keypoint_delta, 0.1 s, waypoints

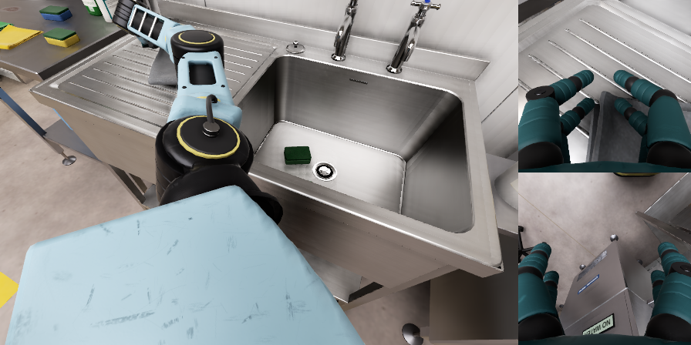R 428 268 -177, 0 100 0, -34 0 94, 112, tips 19 -66 131, 19 66 131, -19 66 131, -19 -66 131. L -334 356 829, -8 57 82, 98 -9 16, 20, tips 19 17 131, 19 -19 131, -19 -20 131, -19 20 131. Camera 1301, 0 80 59, 100 0 0

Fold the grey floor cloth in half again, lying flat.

R500500499501500501500500501t500500500i500500500m500500500r500500500 L500500500488501498514499502t500492500i500507500m500507500r500494500
